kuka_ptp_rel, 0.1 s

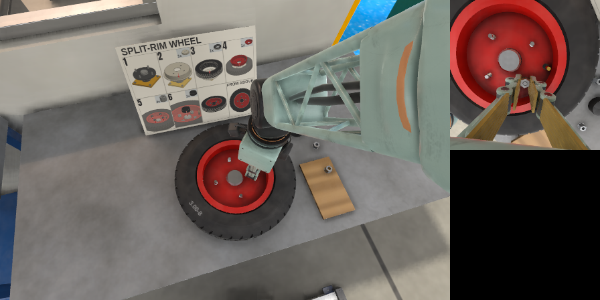R joints 23 27 119 0 35 -55, 614 -254 894, 0 0 -100, 52 -85 0, 18. Torso joints 6. Base. Camera 450 -39 1575, 35 -23 -91, -52 -85 1

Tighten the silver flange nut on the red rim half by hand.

PTP_REL {A1 -0.08, A2 -0.01, A3 0.02, A4 0.02, A5 -0.02, A6 9.28}
GRIP(9.6)
